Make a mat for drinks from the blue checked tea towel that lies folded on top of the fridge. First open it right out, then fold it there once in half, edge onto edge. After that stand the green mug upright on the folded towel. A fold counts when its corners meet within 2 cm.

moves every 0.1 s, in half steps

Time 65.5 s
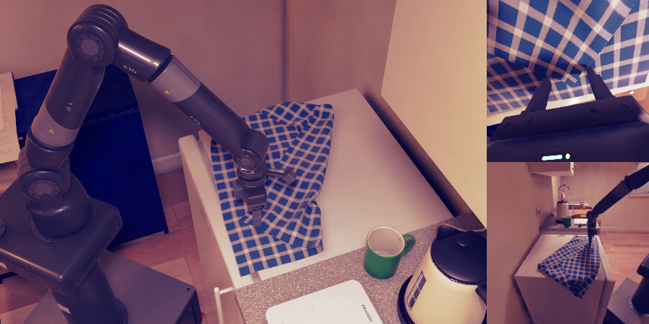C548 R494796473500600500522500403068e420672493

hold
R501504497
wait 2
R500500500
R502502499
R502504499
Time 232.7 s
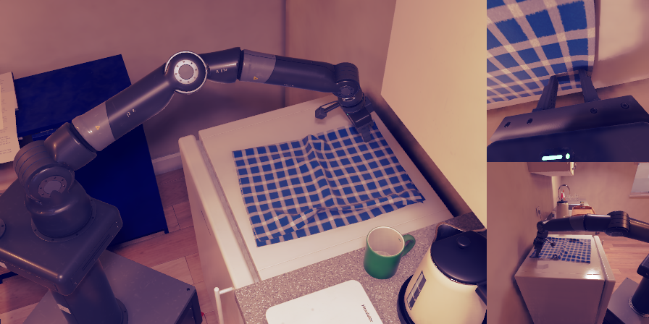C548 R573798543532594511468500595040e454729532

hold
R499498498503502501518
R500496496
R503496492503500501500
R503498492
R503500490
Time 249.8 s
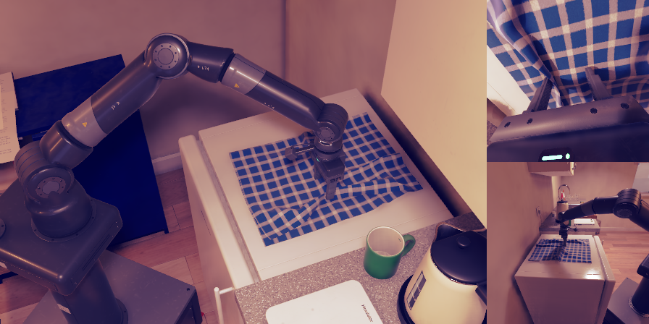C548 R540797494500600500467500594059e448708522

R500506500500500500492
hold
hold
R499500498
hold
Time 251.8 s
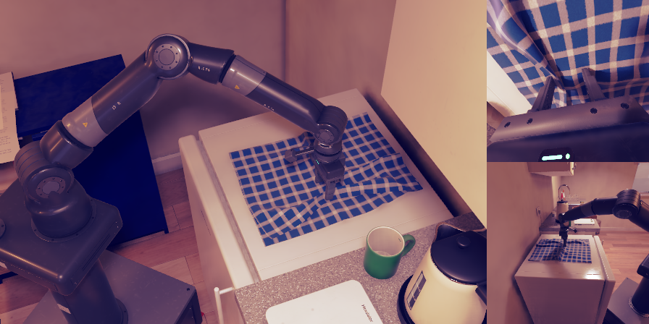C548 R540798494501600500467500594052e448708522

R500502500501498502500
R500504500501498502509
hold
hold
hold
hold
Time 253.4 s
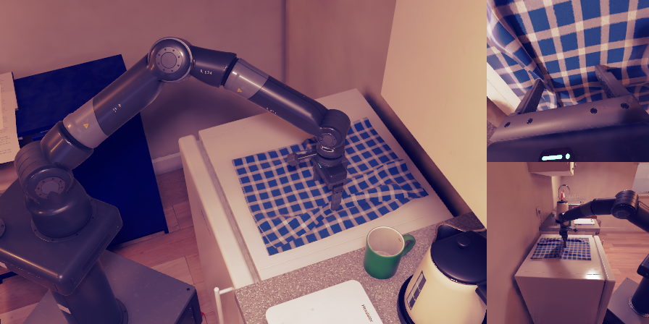C548 R541799491500600499466500594097e450709520

R504502490
R503502490
R503502490
R503502490
R501502493
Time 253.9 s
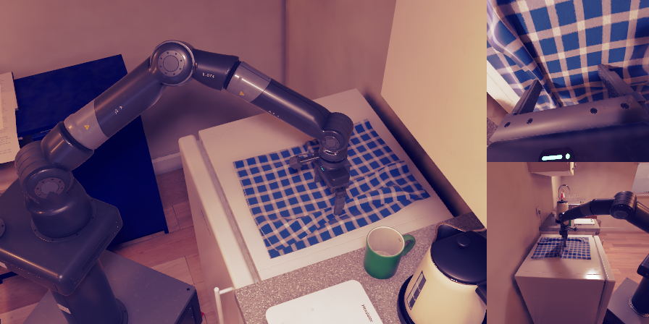C548 R542799488499600500466500594107e451710518

hold
hold
R501502497504502499490
R500502496506502500490
R500502496507502501490
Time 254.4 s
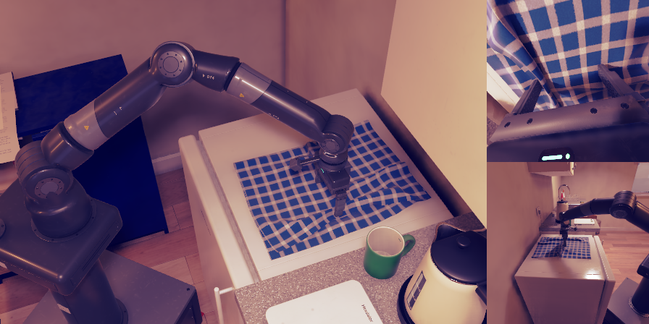C548 R542799487500600501467499594107e452710517

R499502498
R501502493
R503502490503500501490
R504504490503500501490
R504504490503500501490
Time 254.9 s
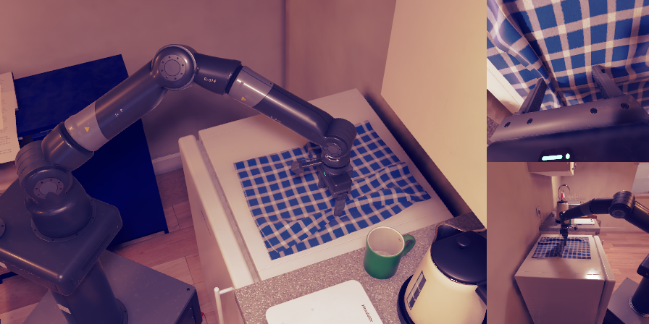C548 R543798485499600503467497595082e453710515

R504504488503500501490
R502504488503500501490
R502504488500500500490
R504504488500500500490
R504506488497500499490
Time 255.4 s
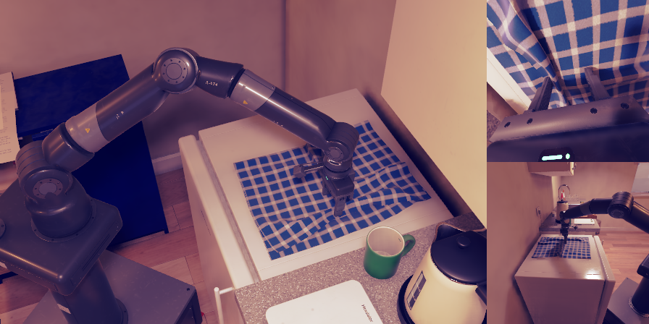C548 R544798482499600503467497594061e454711513

R503506490496500500490
R500506496493500499500
R500506500493500499500
R500506500495500498500
hold
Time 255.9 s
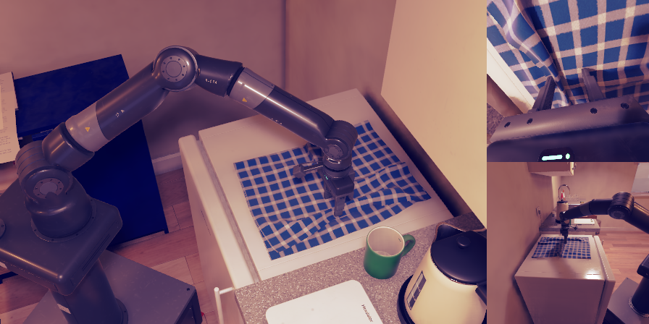C548 R544799481501600498468502595051e453712515

hold
R498508501501500502509
R498510501501500504518
R499510498
R502510495501500502527
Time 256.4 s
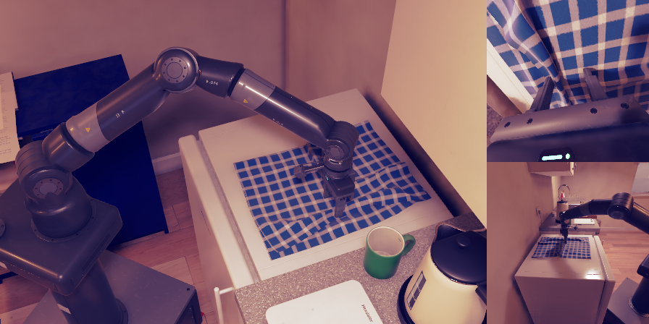C548 R544799480500600499468501595061e454712514

R503510492
R501510493500498500520
R501510493
R501510493498500501511
R503510490
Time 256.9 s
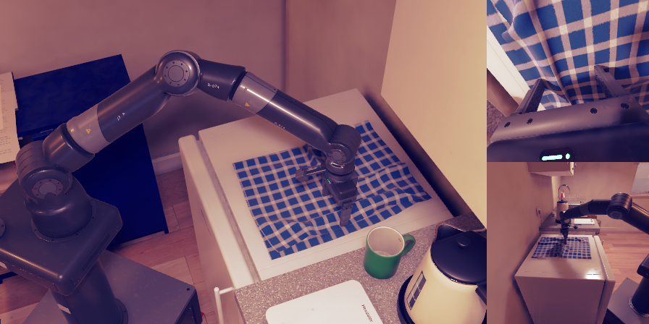C548 R545799478500600499467501594094e455713512

R501510493498500501509
R503510490
R501510493
R503510490
R503510490
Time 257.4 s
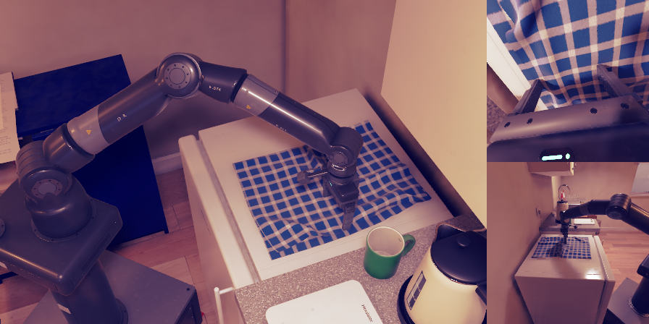C548 R546799476500600499467501594103e456713511

R501510491
hold
hold
hold
R499480498
R499450496497496499490
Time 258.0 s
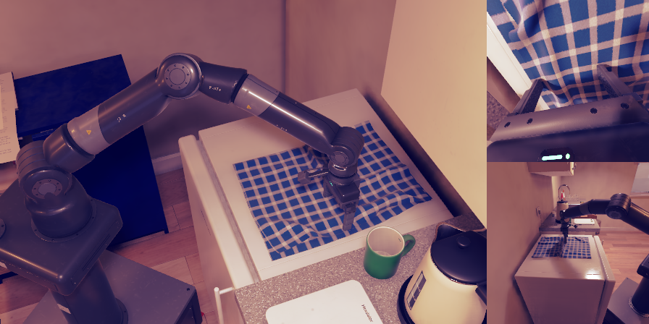C548 R546796475500600499467501594103e456713510

R489434489497478499482
R477444479500456500500
R465462467501432502500
R458476461501416502500
R455484458501408502500
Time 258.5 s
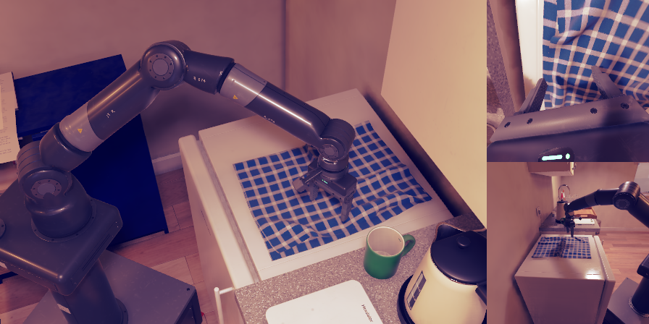C548 R540786469501600499429501570085e449702506

R453486458501408502500
R455486458501408502500
R456486460501410502500
R459488462501420502500
R466490468501430502500
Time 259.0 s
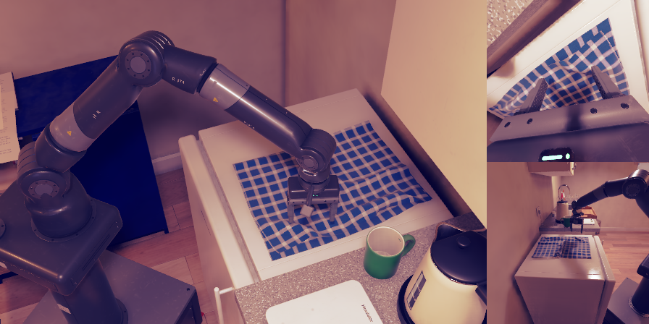C548 R527782457501600499400501492085e441690497

R473492476501444502500
R479494480501460502500
R487496490501478502500
R496498495
hold
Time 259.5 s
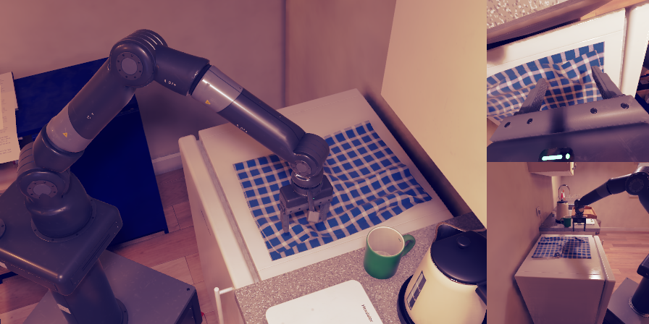C548 R524781454500600500406500467085e438686492

hold
R499522513500480500505
R495544526500462500500
R493558526500462500500
R497558519502472499500
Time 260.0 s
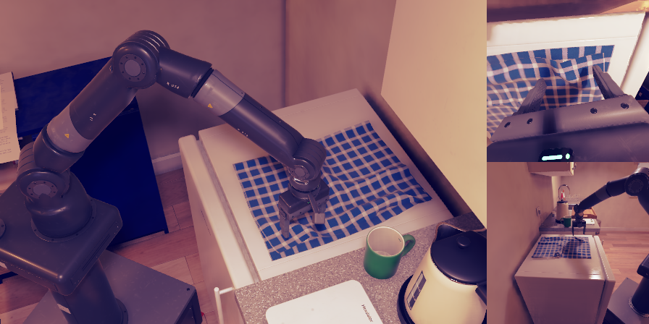C548 R523790458500600499415500447090e439687492

R497552510
R499540503500496500497
R500522500
R500508500
hold
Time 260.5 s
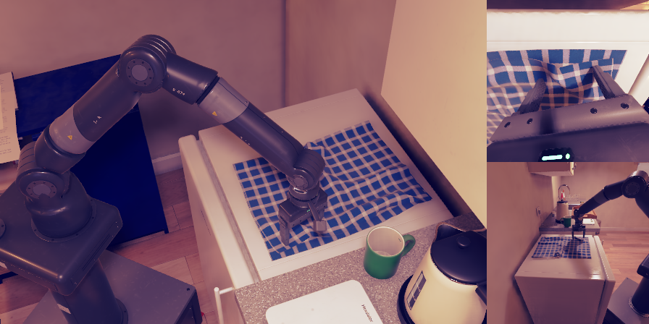C548 R523798459500600500417500444088e442690492

hold
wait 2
R500500500
R498502501
R498504501501498502500
R500504500
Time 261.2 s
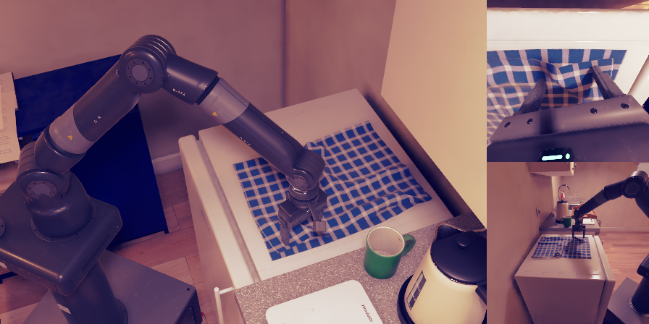C548 R523798459500600500417500444087e442690492

R500504500
R500504500
R500504500
R500504500
R500500500
hold
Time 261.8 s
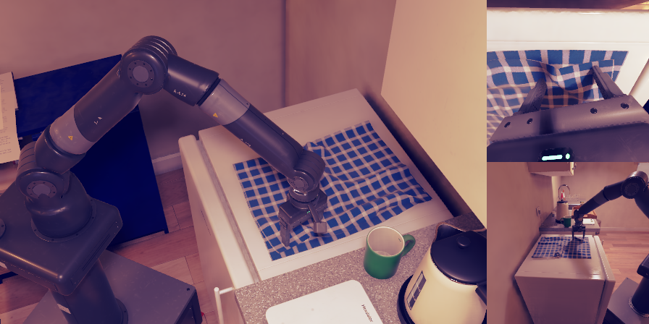C548 R523799459500600500418500443087e442690492

hold
hold
hold
hold
R498502501
R498504501499502498500
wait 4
R499506498501500502506
